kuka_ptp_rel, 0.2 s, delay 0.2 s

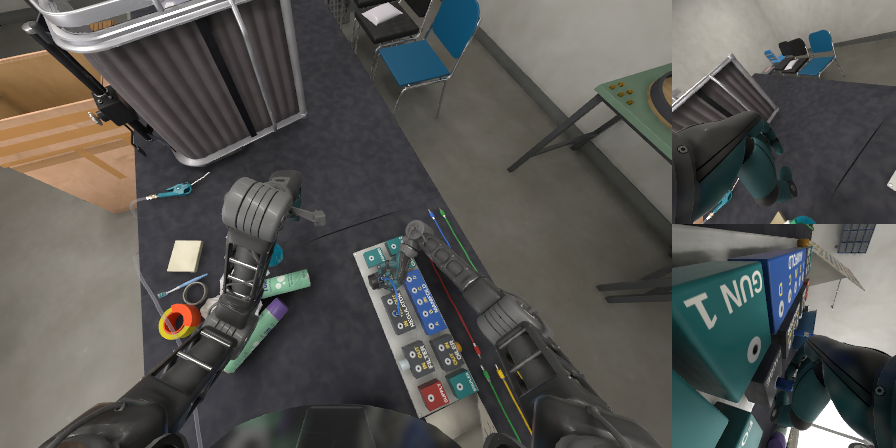R joints 26 28 -53 57 -85 103 -21, 326 -157 59, -21 82 -53, -97 -24 0, 12, tips 17 28 107, 17 66 108, 6 43 74, -10 40 68. L joints 20 1 -27 131 -7 -115 23, 451 91 419, 0 0 -100, -100 0 0, 11, tips 18 -28 106, 18 -65 107, 6 -43 75, -10 -41 66. Torso joints 507. Base. Head 0 69. Camera 216 0 895, 36 0 -93, 0 -100 0

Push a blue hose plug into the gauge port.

R: PTP_REL {A1 -0.40, A2 3.89, A3 1.12, A4 4.80, A5 1.98, A6 1.25, A7 2.08}
R: GRIP(12.2)
R: SET_ring({ring_x 0.5, ring_y 0.5, ring_z -1.2})
L: PTP_REL {A1 -0.03, A2 0.03, A3 0.01, A4 -0.05, A5 0.01, A6 0.10, A7 0.00}
L: GRIP(11.3)
